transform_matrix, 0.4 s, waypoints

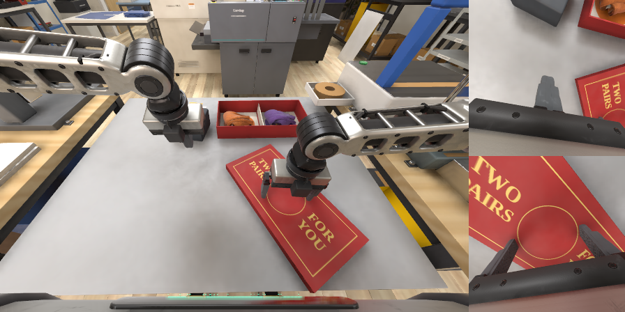R 305 -138 35, 0 0 -100, -6 -100 0, 108. L 411 121 123, 26 1 -97, 2 -100 0, 0. Base. Head 0 50. Camera 117 0 417, 64 0 -77, 0 -100 0
right matrix: 0.998 -0.062 0.003 0.305 -0.062 -0.998 -0.001 -0.138 0.003 0.001 -1.000 0.035; gripper: 0.108
left matrix: 0.965 0.017 0.260 0.411 0.016 -1.000 0.006 0.121 0.260 -0.001 -0.966 0.123; gripper: 0.000
base: 0.000 0.000 0.000
head: 0.000 0.872

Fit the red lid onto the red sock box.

right matrix: 0.996 0.086 0.005 0.300 0.086 -0.996 -0.001 -0.091 0.005 0.001 -1.000 0.033; gripper: 0.109
left matrix: 0.966 0.017 0.260 0.411 0.016 -1.000 0.004 0.122 0.260 0.000 -0.966 0.123
head: 0.001 0.870
